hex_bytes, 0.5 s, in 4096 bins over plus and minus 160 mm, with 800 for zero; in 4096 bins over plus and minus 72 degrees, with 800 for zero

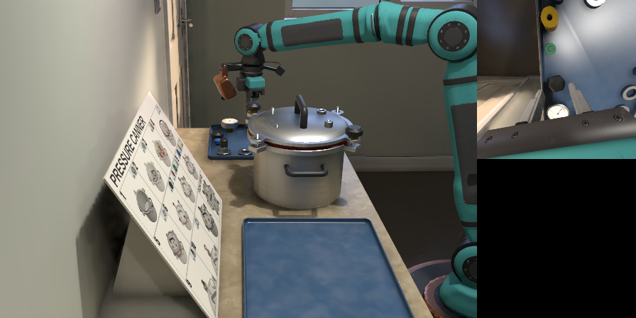R 40 519 1524, 0 100 0, 26 0 -96, 47. Camera 1439, 0 40 92, 100 0 0

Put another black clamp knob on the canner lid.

80580B972800800800928
